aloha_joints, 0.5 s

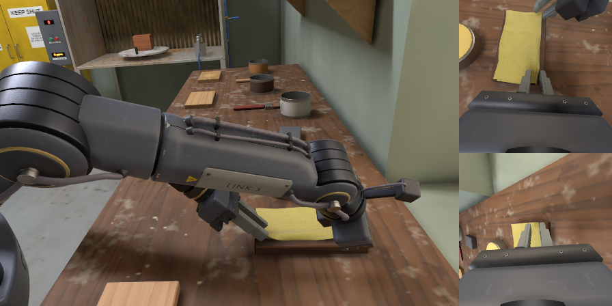R joints 48 46 18 57 0 38 6, 624 -579 45, 63 3 -78, -62 -59 -52, 18. L joints -54 92 13 25 -42 40 26, 508 -448 45, 47 -50 -73, -72 -69 0, 18. Torso joints 505. Camera 167 -779 430, 59 68 -44, 73 -68 -7
[-0.940, 1.611, 0.220, 0.433, -0.728, 0.700, 0.451, 0.16, 0.830, 0.800, 0.310, 0.998, 0.000, 0.659, 0.108, 0.16, 0.505]

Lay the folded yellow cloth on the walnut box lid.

[-0.961, 1.471, 0.233, 0.480, -0.699, 0.798, 0.428, 0.41, 0.847, 0.689, 0.312, 0.961, 0.017, 0.805, 0.117, 0.41, 0.505]
